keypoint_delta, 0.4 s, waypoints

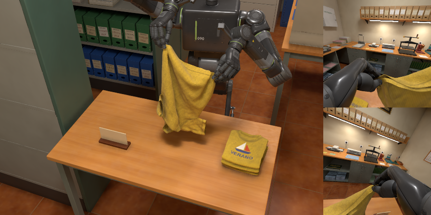R -23 697 1237, 2 88 -47, -69 -33 -64, 0, tips 16 42 125, 23 54 127, 3 47 126, -12 47 121, -28 49 109. L 180 823 1181, -64 71 -27, -17 21 96, 0, tips 16 -40 125, 22 -51 126, 3 -46 125, -13 -47 122, -27 -49 110. Base. Camera 1260, -3 64 77, 100 5 0

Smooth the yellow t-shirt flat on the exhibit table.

R478506507512501505519500500t506544471i496471486m502486492r500500500l500500500 L493447489526523516518517508t506456472i496528485m502512493r500499500l500500500
